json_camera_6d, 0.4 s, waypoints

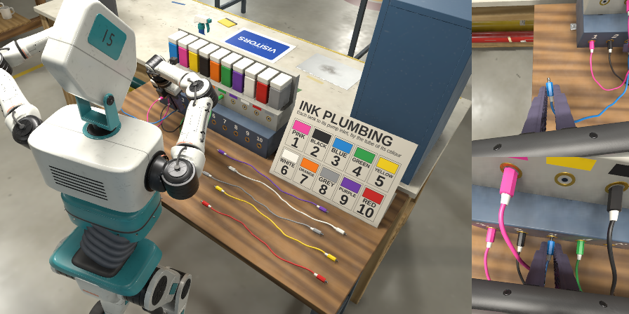R -237 -208 1686, 20 48 86, 79 44 -43, 13. L -501 -334 1617, 16 46 88, 87 36 -34, 13. Base. Camera 1071, 3 -73 -69
{"right": {"position": [-0.237, -0.208, 1.686], "rotation": [0.582, -0.760, 0.290, 0.788, 0.441, -0.430], "gripper": 0.013}, "left": {"position": [-0.501, -0.334, 1.617], "rotation": [0.470, -0.814, 0.342, 0.869, 0.358, -0.341], "gripper": 0.013}, "base": [0.000, 0.000, 0.000]}

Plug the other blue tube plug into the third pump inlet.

{"right": {"position": [-0.230, -0.212, 1.691], "rotation": [0.583, -0.761, 0.286, 0.787, 0.441, -0.432], "gripper": 0.000}, "left": {"position": [-0.501, -0.334, 1.617], "rotation": [0.470, -0.814, 0.342, 0.869, 0.359, -0.341], "gripper": 0.000}, "base": [0.000, 0.000, 0.000]}
